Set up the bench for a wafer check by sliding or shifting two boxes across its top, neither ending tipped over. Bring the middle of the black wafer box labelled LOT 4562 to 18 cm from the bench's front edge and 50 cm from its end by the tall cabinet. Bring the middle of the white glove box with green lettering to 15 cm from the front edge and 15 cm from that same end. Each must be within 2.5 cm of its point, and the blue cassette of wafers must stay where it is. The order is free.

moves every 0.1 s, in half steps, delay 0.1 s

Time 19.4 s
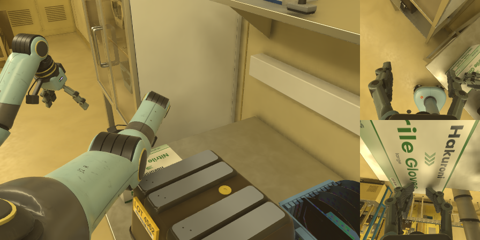C532 R456653424454588485551512415034e471587355 L412614460512593535594500467104e380604377

hold
R496500490496500501509
R500480494497500500528
R512452508502500496500
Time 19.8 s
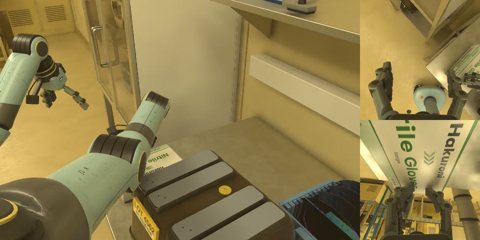C532 R455653424454588485551511415040e470588355 L412614460512593535594500467104e380604377

R527428524506502489532
R541420538510502481500
R552422550513504475520
R555428550513504475500
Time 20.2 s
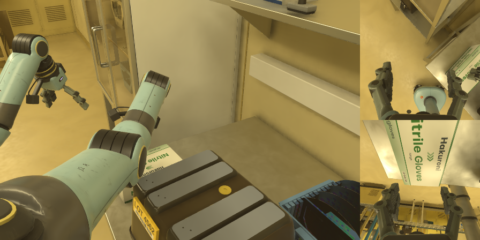C532 R462639430463592490551511415088e470586356 L412614460512593535594500467104e380604377

R551436546513502478511
R537452534510502484500
R525468523508502488500
R511484512
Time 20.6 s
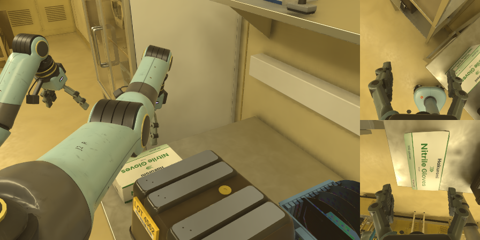C532 R471627438476597498550511414104e473573360 L412614460512593535594500467104e380604377

hold
hold
hold
hold
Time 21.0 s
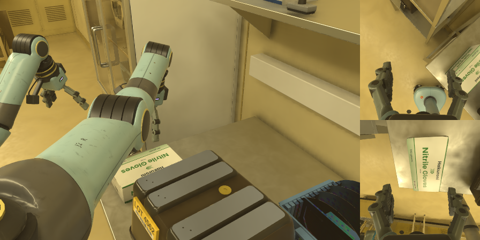C532 R472626439478597499550511414104e473571361 L412614460512593535594500467104e380604377

hold
hold
hold
hold
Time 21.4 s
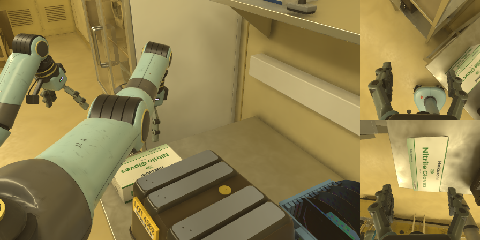C532 R472626439478597499550511414104e473571361 L412614460512593535594500467104e380604377

hold
